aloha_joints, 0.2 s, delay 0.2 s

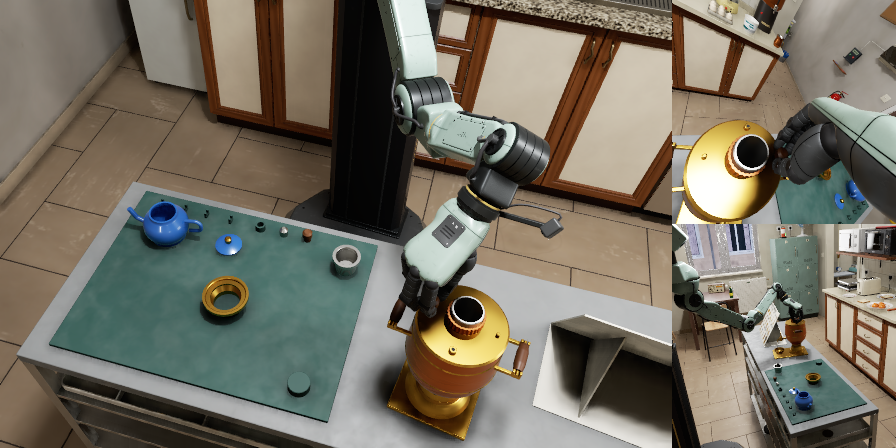R joints -34 49 76 -36 -105 53, 723 303 284, 2 0 -100, 83 -56 1, 13, tips 19 37 148, 31 69 150, 8 70 150, -13 52 67. Torso joints 691. Base. Camera 1274 299 1093, -61 -18 -77, -33 94 4
[-0.594, 0.858, 1.319, -0.623, -1.830, 0.917, 0.12, 0.019, 0.037, 0.148, 0.031, 0.069, 0.150, 0.008, 0.070, 0.150, -0.013, 0.052, 0.067, 0.691, 0.000, 0.000, 0.000]

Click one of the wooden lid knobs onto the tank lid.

[-0.594, 0.853, 1.322, -0.623, -1.829, 0.919, 0.00, 0.020, 0.055, 0.144, 0.030, 0.060, 0.147, 0.007, 0.061, 0.147, -0.013, 0.052, 0.068, 0.691, 0.000, 0.000, 0.000]
